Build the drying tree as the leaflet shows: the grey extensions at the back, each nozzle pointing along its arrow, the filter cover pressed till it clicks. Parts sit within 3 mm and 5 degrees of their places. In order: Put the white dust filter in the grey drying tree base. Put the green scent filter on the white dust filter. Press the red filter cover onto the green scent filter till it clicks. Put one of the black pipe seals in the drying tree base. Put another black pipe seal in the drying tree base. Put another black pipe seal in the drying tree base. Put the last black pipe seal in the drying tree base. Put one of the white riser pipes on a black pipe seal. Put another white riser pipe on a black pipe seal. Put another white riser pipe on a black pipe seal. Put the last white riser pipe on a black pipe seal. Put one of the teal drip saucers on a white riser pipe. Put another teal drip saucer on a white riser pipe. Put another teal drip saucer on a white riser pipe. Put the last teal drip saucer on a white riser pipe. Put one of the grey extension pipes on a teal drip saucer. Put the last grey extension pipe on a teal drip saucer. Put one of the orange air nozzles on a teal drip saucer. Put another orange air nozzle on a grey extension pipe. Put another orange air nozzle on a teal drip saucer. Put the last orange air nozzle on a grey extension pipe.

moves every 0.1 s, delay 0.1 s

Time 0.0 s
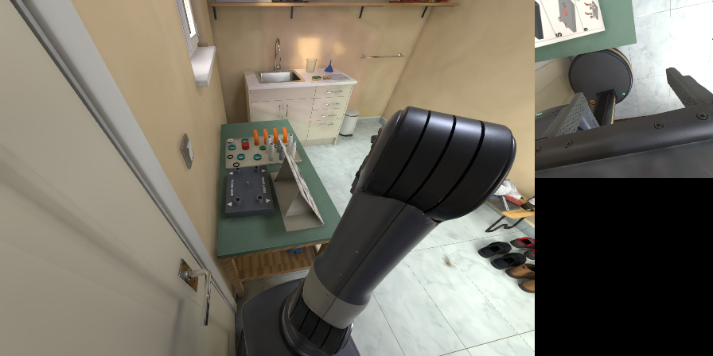C544 R586613353500600500596500527110e539529287 E484544

hold
B500498501
B499494503
B498489506
B496483508
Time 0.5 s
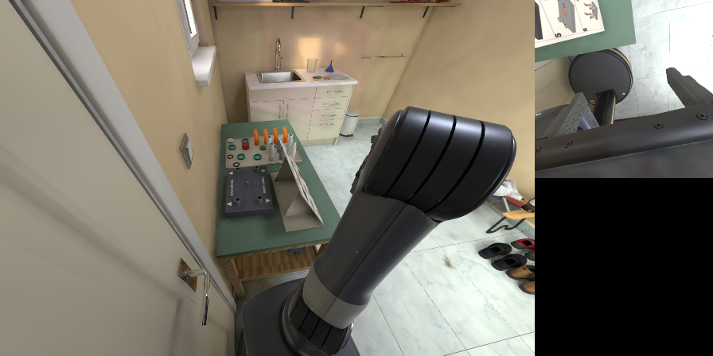C544 R586613353500600500596500527110e539529287 E484544

B495477511
B494471514
R501500500 B494466517
B493461519
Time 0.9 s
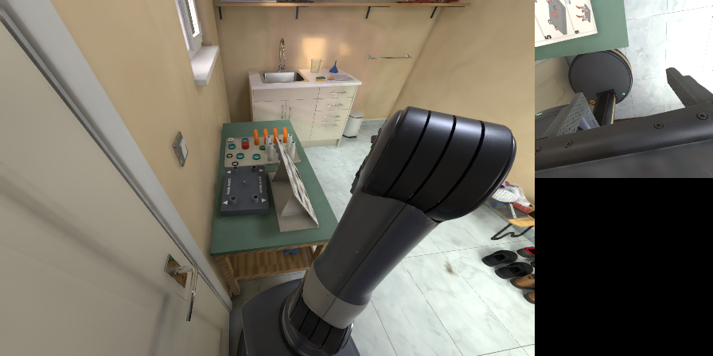C544 R586613353500600500596500527110e538529287 E484544

B492456522
B491452524
B490448526
B490444528
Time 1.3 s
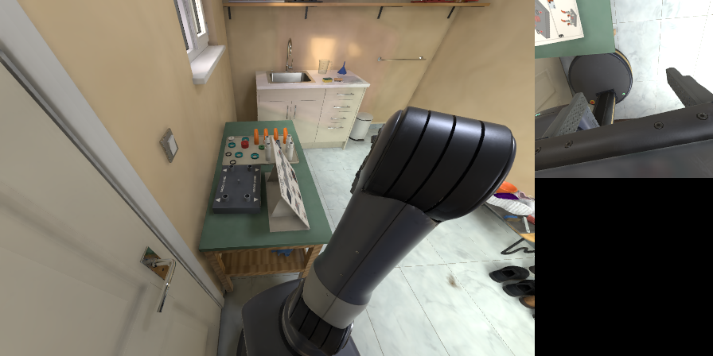C544 R586613353500600500596500527110e537529287 E484544

B490440530
B489436532
B488435532
B488432533
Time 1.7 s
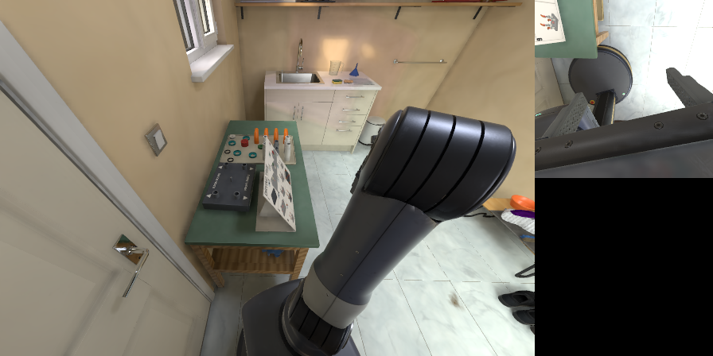C544 R586613353500600500596500527110e536529287 E484544

B488431534
B488430535
B487429535
B487429535
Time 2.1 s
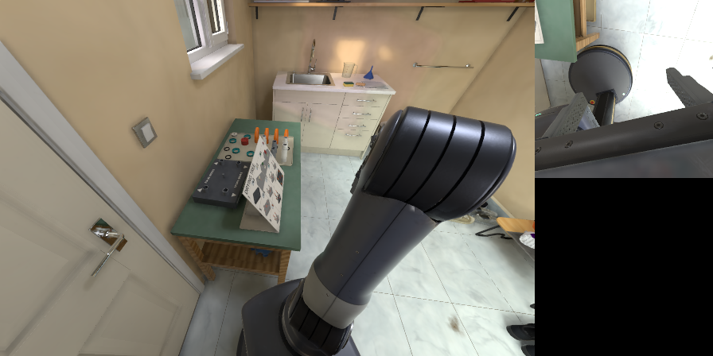C544 R586613353500600500596500527110e536529287 E484544

B488428536
B488428536
B488430535
B488432533
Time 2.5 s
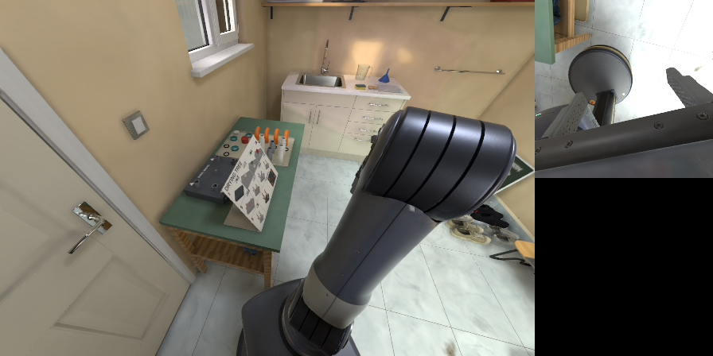C544 R586613353500600500596500527110e536529287 E484544

B488433533
B489436532
B490440530
B490443528
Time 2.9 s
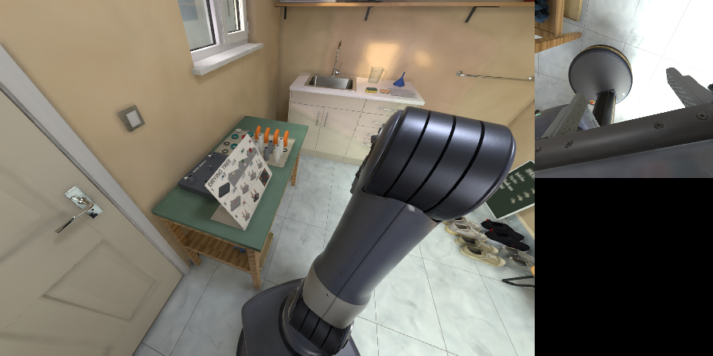C544 R586613353500600500596500527110e536529287 E484544

B490447526
B491451525
B491454523
B492459520
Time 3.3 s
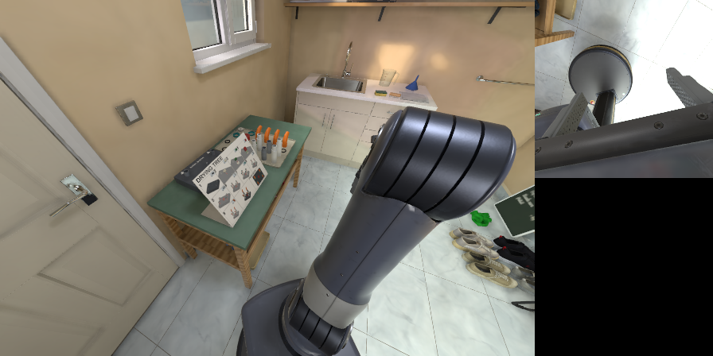C544 R586613353500600500596500527110e537529287 E484544

B493465517
B495470515
B495475513
B496481510
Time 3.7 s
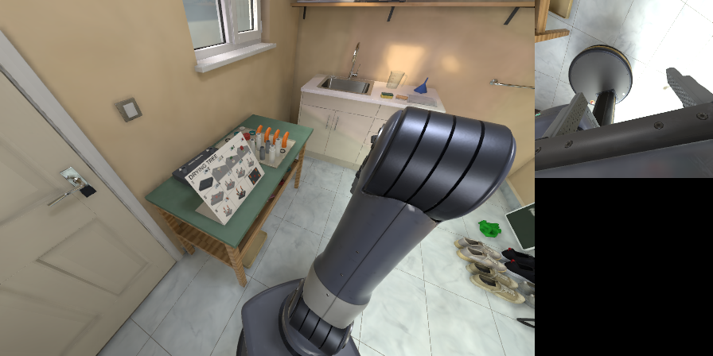C544 R586613353500600500596500527110e538529287 E484544

B497487506
B499492503
hold
B502497502
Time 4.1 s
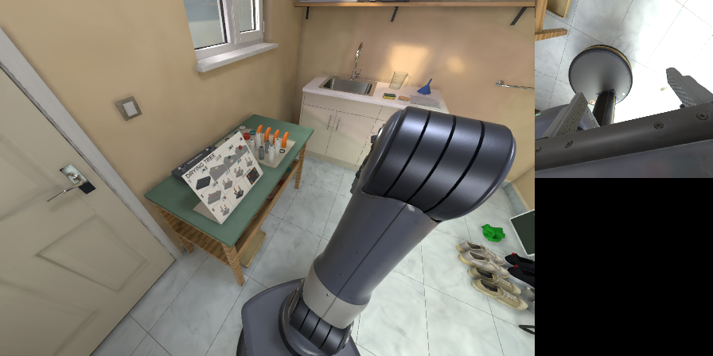C544 R586613353500600500596500527110e539529287 E484544

B505493505
B507488507
B510484509
B513480511
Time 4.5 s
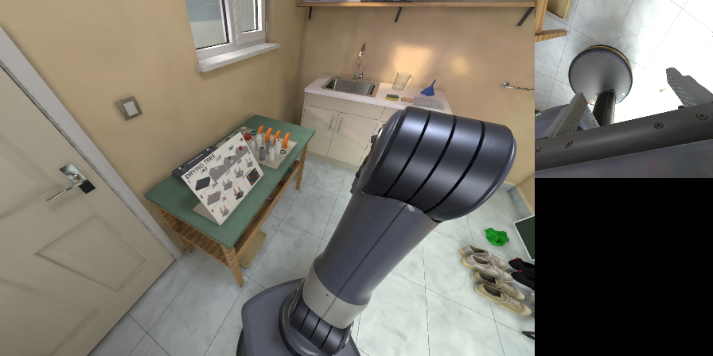C544 R586613353500600500596500527110e539529286 E484544

B516476514
B518472517
B520468519
B523463521
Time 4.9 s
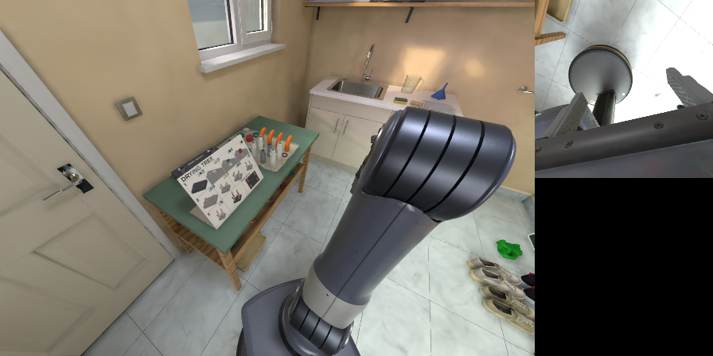C544 R586613354500600500596500527110e539529286 E484544

B525461522
B528458525
B530455527
B532451528
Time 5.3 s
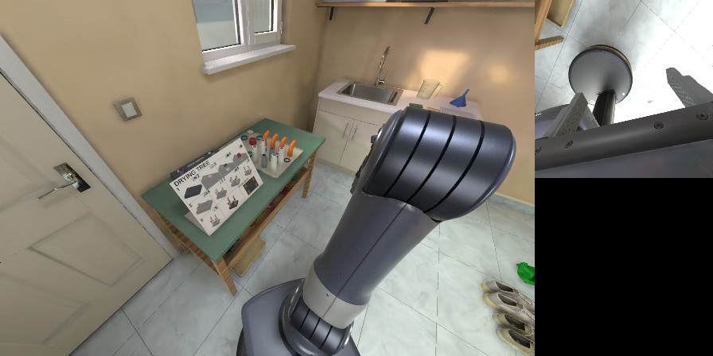C544 R586613354500600500596500527110e538529285 E484544

B533449529
B535447531
B536445533
B538443534
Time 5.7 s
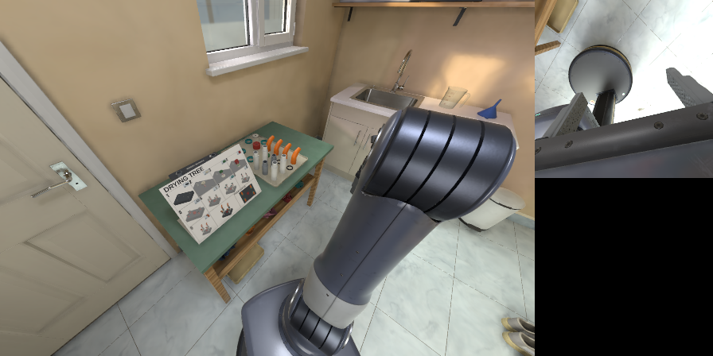C544 R586613354500600500596500527110e538529285 E484544

B539441534
B540440535
B540439536
B541438536
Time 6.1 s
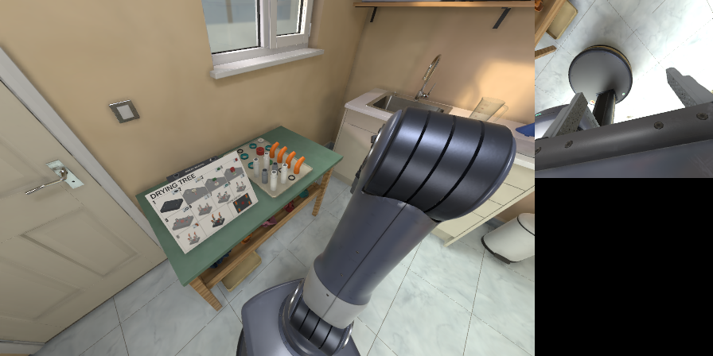C544 R586613354500600500596500527110e537529284 E484544

B541439536
B541439536
B540439536
B540439536
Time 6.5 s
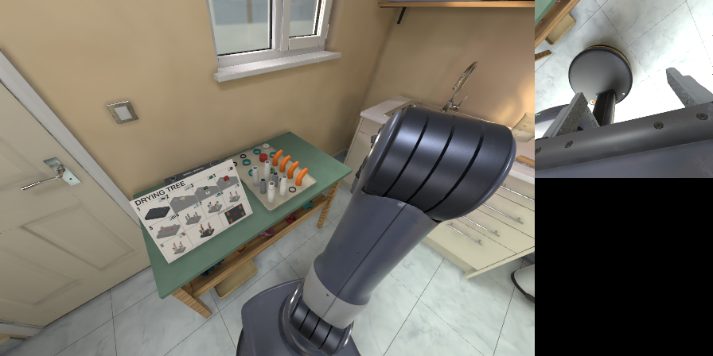C544 R586613353500600500596500527110e537529284 E484544

B540439536
B539441535
B538443533
B537444533
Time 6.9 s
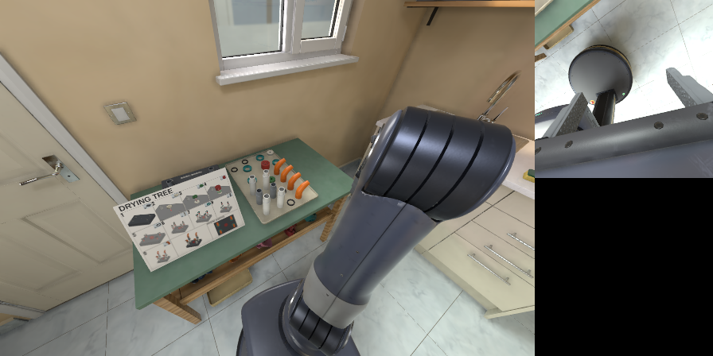C544 R586613353500600500596500527110e537529284 E484544

B536446532
B534449530
B532451528
B529454526
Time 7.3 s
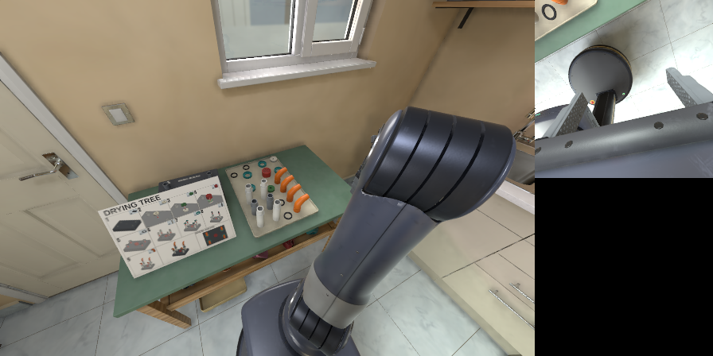C544 R586613353500600500596500527110e537529284 E484544

B528456526
B526460524
B523464521
B521468518
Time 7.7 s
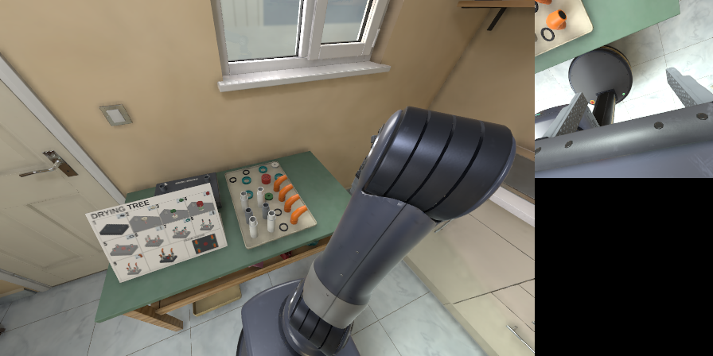C544 R586613353500600500596500527110e538529285 E484544

B519471517
B516475515
B513479513
B511483510
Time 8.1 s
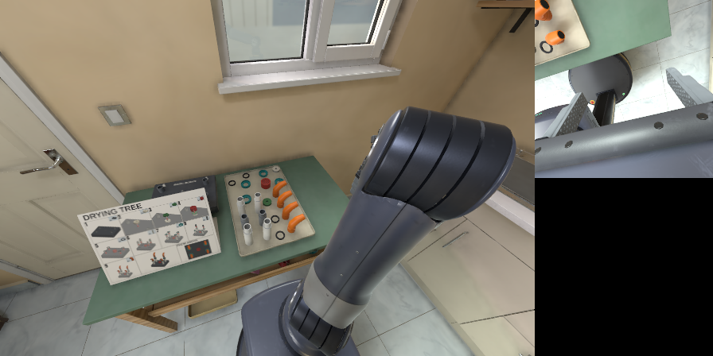C544 R586613353500600500596500527110e539529286 E484544

B508487507
B505492504
B502496502
hold
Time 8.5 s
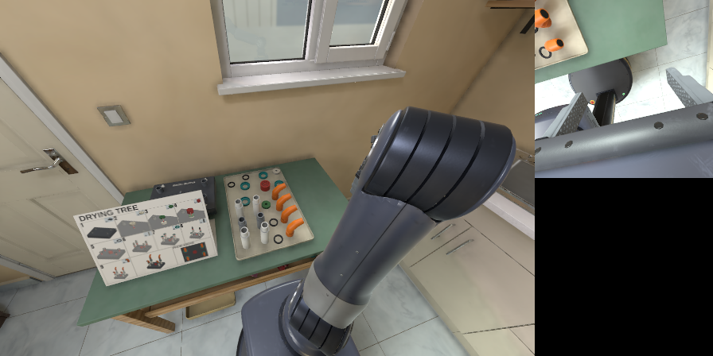C544 R586613353500600500596500527110e539529287 E484544

hold
hold
hold
E504501
E524506
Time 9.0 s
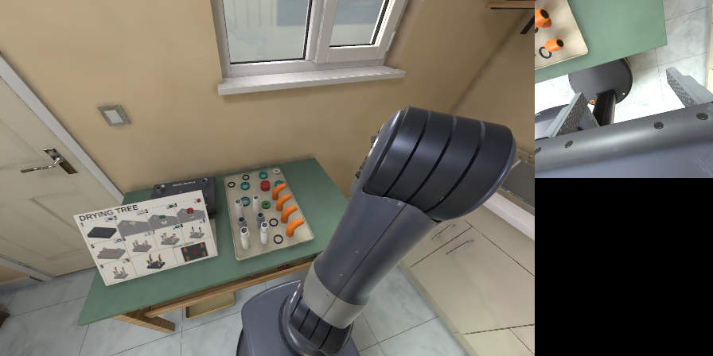C544 R586613353500600500596500527110e540529287 E484544

E554513
E581520
E591523
E578519
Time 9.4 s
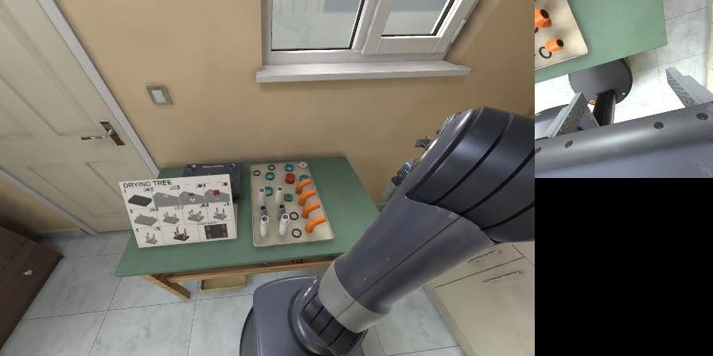C547 R612612331500600500600500504110e552528277 E497548

hold
hold
hold
hold
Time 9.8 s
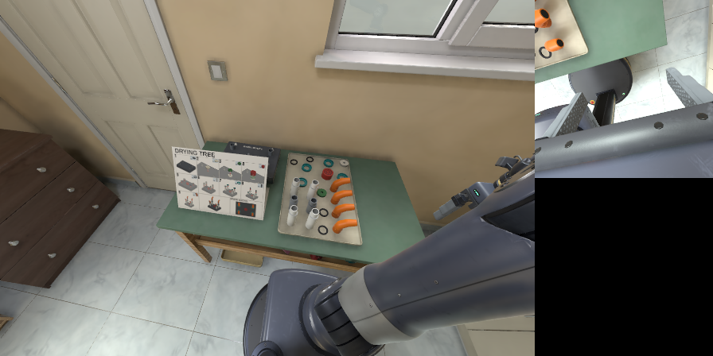C550 R631611305500600500599500483110e560527265 E509551

hold
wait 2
R498504510501501500460
R496510521502503500500
R495516534503504499505
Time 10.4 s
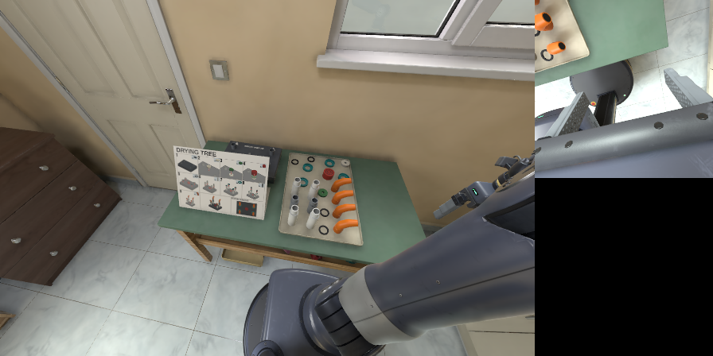C550 R631612307500600501598500481101e561527266 E510551

R494520543504506499500
R492522548505508499500
R492522549506508498476
R493522550507509498500
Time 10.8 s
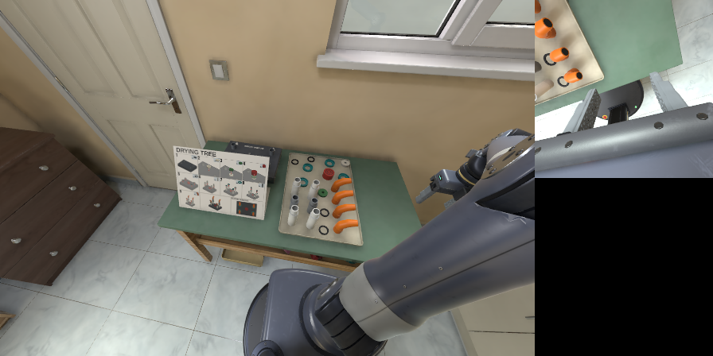C550 R628621326502600507596500471070e565529272 E510551

R493523550507510498500
R493523550507510497500
R493522550507510497500
R493521549508510497500
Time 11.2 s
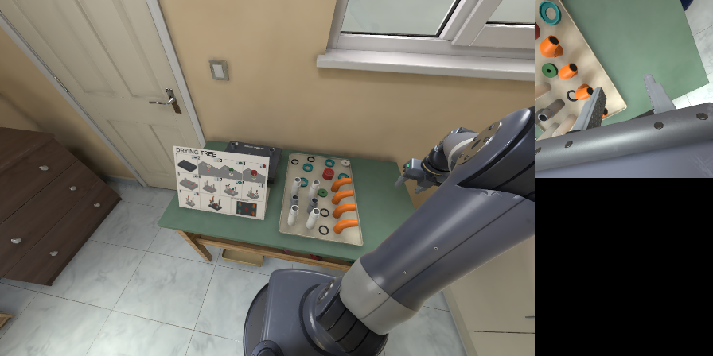C550 R625632348507599515591500458054e569533283 E510551

R493522550508511496500
R494522550508511495500
R494522549507511495500
R494522549507511495500
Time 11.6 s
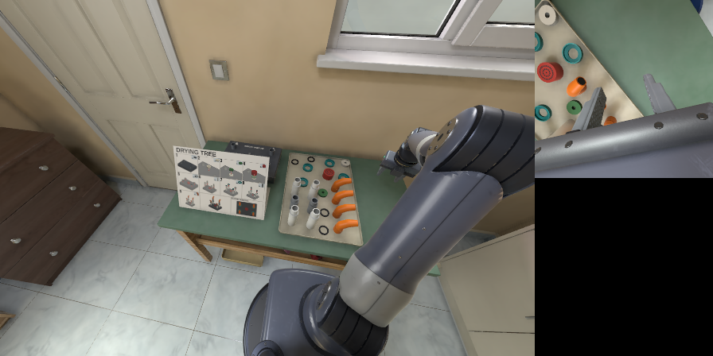C550 R622642370517596523583499444054e571539295 E510551

R494522549507511495500
R494521549507511495500
R495521549506510495500
R495521549506510495500
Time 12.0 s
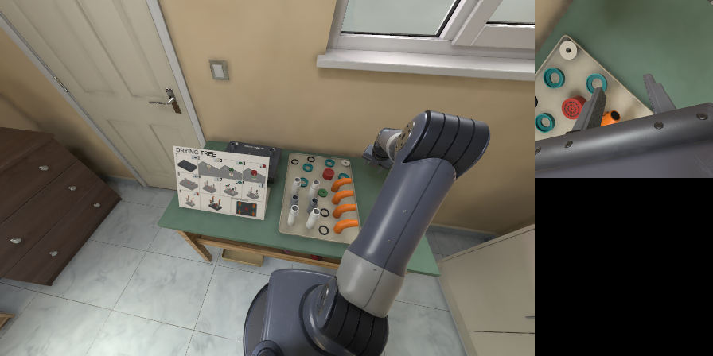C550 R620652392527592528572500431054e571549310 E510551

R494521548506510494500
R494521548505510494500
R494522548505509495500
R495523547504508495500
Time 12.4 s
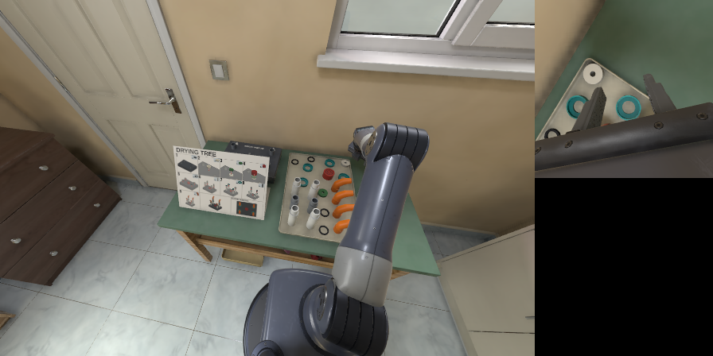C551 R617662413539587529561500421054e569564325 E510551

R496524544504508495500
R496528538504507495500
R497528529503505496500
R499525518502503497500
